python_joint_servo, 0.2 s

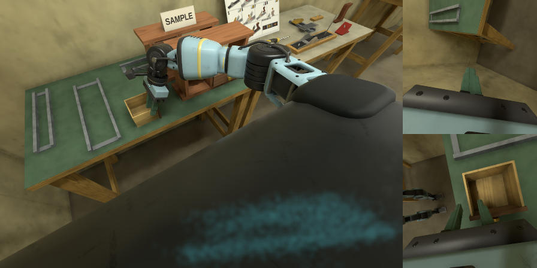R joints 92 25 -85 67 -82 67 -52, 585 -90 69, 1 43 -90, 100 -1 0, 36. L joints 32 104 -47 117 53 -14 139, 435 497 116, 71 -11 -70, -70 1 -71, 0. Torso joints 480. Base. Head -32 57. Camera 120 -37 538, 46 -29 -84, -53 -85 0
right.servo_j([1.604, 0.430, -1.484, 1.176, -1.433, 1.173, -0.905])
right.gripper.move(0.036)
left.servo_j([0.557, 1.811, -0.825, 2.046, 0.918, -0.245, 2.421])
left.gripper.move(0.000)
torso.move(0.480)
base.move(0.000, 0.000, 0.000)
head.move(-0.555, 0.997)

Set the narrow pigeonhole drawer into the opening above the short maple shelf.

right.servo_j([1.575, 0.409, -1.491, 1.144, -1.445, 1.147, -0.922])
head.move(-0.553, 0.997)
